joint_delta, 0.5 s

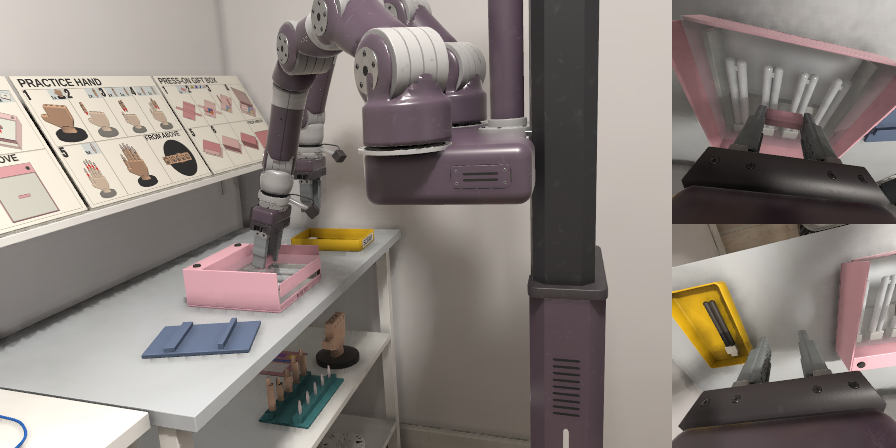R joints 24 45 17 93 5 21 -27, 460 -356 152, 7 0 -100, 0 100 0, 40. L joints -41 57 31 60 -27 23 65, 472 -118 81, 26 1 -97, 1 100 1, 49. Torso joints 808. Base. Camera -149 983 425, 37 -90 -22, -93 -36 -8

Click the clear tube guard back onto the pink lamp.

R499500500500499500501500 L509553481460508503483490 B500500500
